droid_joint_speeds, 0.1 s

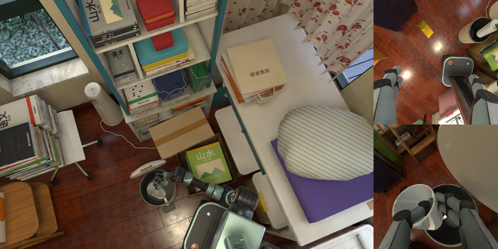R joints 0 1 102 -154 68 -103, 545 -146 515, 54 40 -74, 29 -91 -29, 0, tips 0 -8 145, 12 5 145, -12 8 146. L joints 19 146 126 -33 79 -70, 314 327 955, 0 0 -100, 0 -100 0, 126, tips 0 75 145, 12 -74 147, -12 -74 147. Torso joints 419. Camera 302 -88 2309, 12 -26 -96, -91 -41 0

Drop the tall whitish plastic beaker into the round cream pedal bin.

[-0.01, 0.03, -0.51, 0.12, -0.42, -0.25, 1.00, 0.000, 0.000, 0.000, 0.000, 0.000, 0.000, 0.000, 0.000, 0.000, 0.00, 0.01, 0.00, 0.00, 0.00, 0.00, 0.00, 0.000, 0.000, 0.000, 0.000, 0.000, 0.000, 0.000, 0.000, 0.000, 0.000]
